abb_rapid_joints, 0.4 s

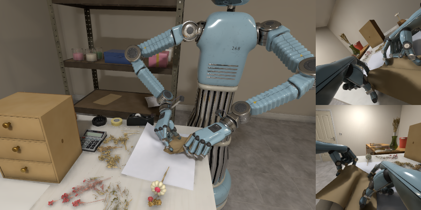R joints 14 70 -70 115 133 43 -19, 406 -210 15, 20 61 -76, 95 -31 1, 47, tips 16 40 127, 16 138 127, 7 69 82, -9 63 72, -20 61 62. L joints 67 30 -96 87 0 -19 81, 501 -131 36, 5 -12 -99, -56 82 -13, 22, tips 16 -40 127, 23 -88 122, 7 -69 81, -9 -62 72, -21 -61 62. Torso joints 411. Camera 1050 -206 493, -90 -12 -42, -15 99 3
T_ROB_R: MoveAbsJ [14.4,69.6,-70.0,115.1,133.1,42.8,-19.3], vmax, fine, tool0;
T_ROB_R: g_MoveTo 47.4;
T_ROB_R: Set_thumb [16.2,39.7,127.2];
T_ROB_R: Set_index [16.2,138.3,127.1];
T_ROB_R: Set_middle [7.4,68.9,81.6];
T_ROB_R: Set_ring [-9.3,63.0,72.2];
T_ROB_R: Set_little [-20.4,60.6,62.5];
T_ROB_L: MoveAbsJ [67.2,30.4,-95.6,87.1,0.0,-18.8,80.9], vmax, fine, tool0;
T_ROB_L: g_MoveTo 22.0;
T_ROB_L: Set_thumb [16.5,-39.8,127.3];
T_ROB_L: Set_index [23.3,-87.8,121.9];
T_ROB_L: Set_middle [6.7,-68.8,81.4];
T_ROB_L: Set_ring [-9.1,-62.5,71.6];
T_ROB_L: Set_little [-20.6,-60.8,62.3];
Set_torso [411.5];

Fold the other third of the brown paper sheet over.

T_ROB_R: MoveAbsJ [14.6,69.3,-70.3,114.7,133.7,42.6,-19.6], vmax, fine, tool0;
T_ROB_R: g_MoveTo 46.2;
T_ROB_R: Set_thumb [16.1,40.6,127.2];
T_ROB_R: Set_index [16.2,137.4,127.1];
T_ROB_R: Set_middle [7.5,68.7,81.4];
T_ROB_R: Set_ring [-10.0,62.7,71.7];
T_ROB_R: Set_little [-19.7,60.5,62.6];
T_ROB_L: MoveAbsJ [65.3,32.6,-93.0,76.6,-1.9,6.8,77.5], vmax, fine, tool0;
T_ROB_L: g_MoveTo 21.6;
T_ROB_L: Set_thumb [15.7,-39.6,127.3];
T_ROB_L: Set_index [23.1,-87.9,121.7];
T_ROB_L: Set_middle [6.8,-68.6,81.3];
T_ROB_L: Set_ring [-9.2,-62.5,71.7];
T_ROB_L: Set_little [-19.9,-60.9,61.9];
